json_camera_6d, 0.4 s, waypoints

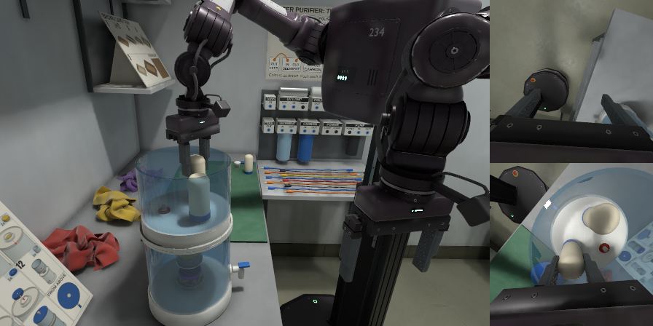R -110 10 624, -3 93 37, -62 27 -73, 41. L 201 147 401, -3 93 37, -98 4 -19, 110. Base. Camera 1322, 3 -93 -36
{"right": {"position": [-0.110, 0.010, 0.624], "rotation": [0.782, 0.252, -0.570, -0.623, 0.269, -0.735], "gripper": 0.041}, "left": {"position": [0.201, 0.147, 0.401], "rotation": [0.188, 0.370, -0.910, -0.982, 0.040, -0.187], "gripper": 0.110}, "base": [0.000, 0.000, 0.000]}

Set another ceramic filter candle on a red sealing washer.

{"right": {"position": [-0.110, 0.012, 0.625], "rotation": [0.133, 0.365, -0.921, -0.990, 0.014, -0.138], "gripper": 0.031}, "left": {"position": [0.201, 0.147, 0.400], "rotation": [0.188, 0.369, -0.910, -0.982, 0.040, -0.186], "gripper": 0.110}, "base": [0.000, 0.000, 0.000]}
